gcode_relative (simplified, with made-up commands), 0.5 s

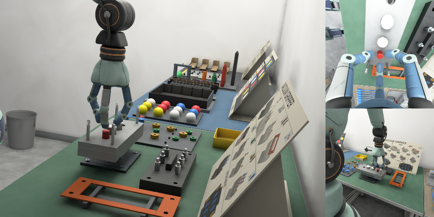R 380 -85 124, -1 0 -100, 86 -51 0, 32, tips 0 -23 146, 21 12 146, -21 12 146. Base. Camera 529 -1017 401, -2 97 -24, 99 4 10

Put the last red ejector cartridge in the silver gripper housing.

G91 G1 X16.1 Y106.7 Z28.8 A0.2 B0.1 C20.9 S31.6
